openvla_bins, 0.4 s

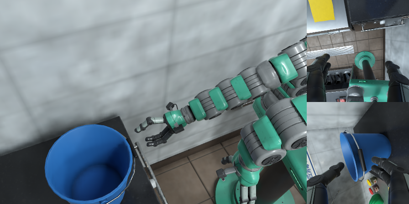R -28 114 970, -88 44 17, 41 55 72, 64, tips 0 -41 146, 12 40 146, -12 40 146. L 235 238 825, -4 62 79, -23 -77 59, 126, tips 0 75 145, 12 -74 147, -12 -74 147. Camera 1949, 4 -61 -79

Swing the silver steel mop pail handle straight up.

119 134 128 128 128 128 129 128 128 128 128 128 128 128 128 128 128 128 128 128 128 128 255 128 128 128 128 128 128 128 128 128
